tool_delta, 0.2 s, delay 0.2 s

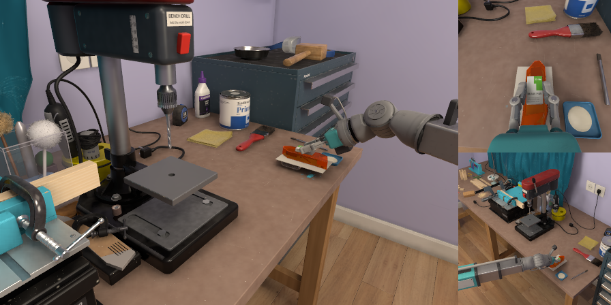R 210 319 747, -71 55 44, 53 1 85, 25. Camera 1138, 1 41 91, 100 -2 0

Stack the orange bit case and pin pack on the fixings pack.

R498500501499499501519
